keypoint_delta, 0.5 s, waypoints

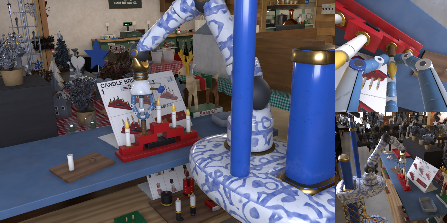R -110 390 1221, 1 100 -2, -87 0 -50, 13, tips 0 -13 146, 13 7 146, -13 8 146. Base. Camera 547, -1 29 96, 100 3 0

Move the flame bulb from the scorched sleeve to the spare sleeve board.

R500499500468500505532499498t500511494i485492491m515491492 B500500500
